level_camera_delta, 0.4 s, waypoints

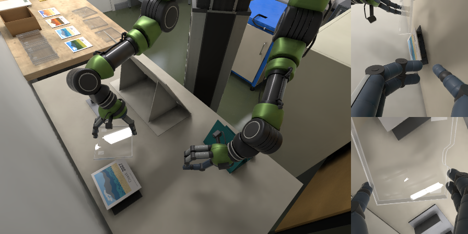R -199 584 388, -11 99 -12, -98 -13 -14, 121, tips 0 -70 146, 12 68 147, -12 69 147. L 50 529 254, -95 32 0, 32 95 -6, 21, tips 0 47 146, 12 9 131, -12 9 132. Base. Camera 654, 4 78 63, 100 -5 0

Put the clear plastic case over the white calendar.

R587482443504519489485t500510503i500491502m500492502 L500500500500500500501t500500500i500500500m500500500 B500500500
